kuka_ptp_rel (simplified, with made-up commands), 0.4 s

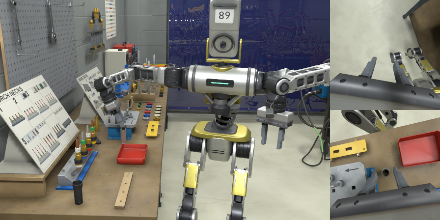R joints 96 127 -99 118 -72 98 -114, 144 -448 110, -12 41 -90, 96 29 0, 45. L joints 127 54 -121 119 -72 80 30, 375 223 182, 0 0 -100, -46 -89 0, 47. Torso joints 376. Base. Camera 1493 156 618, -92 -27 -29, -28 96 1

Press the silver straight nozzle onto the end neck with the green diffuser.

R: PTP_REL {A1 -2.69, A2 -0.16, A3 0.82, A4 -0.13, A5 0.69, A6 -1.69, A7 -1.15}
L: PTP_REL {A1 0.22, A2 -0.01, A3 0.15, A4 -0.09, A5 0.27, A6 0.27, A7 -0.07}
SET_torso({t1 -2.1})
